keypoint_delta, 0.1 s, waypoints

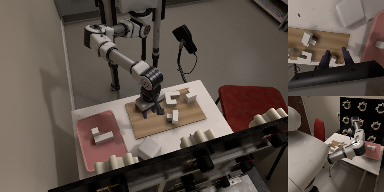R 30 755 475, 0 100 0, -79 0 -61, 37. Base. Camera 902, 1 80 60, 100 -1 0

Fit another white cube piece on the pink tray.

R528507511505500492495500508 B500500500
